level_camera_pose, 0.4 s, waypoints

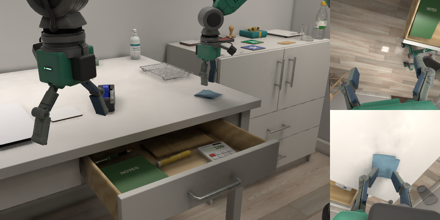R 153 352 1181, 1 100 2, 63 -2 78, 34. L -152 236 522, 0 100 0, 53 0 85, 116. Base. Camera 524, 0 37 93, 100 0 0
R538588545501600502563498578034 L462559381500600500553500585116 B500500500

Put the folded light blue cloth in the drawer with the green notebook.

R536586535500600500563500578034 L462559380
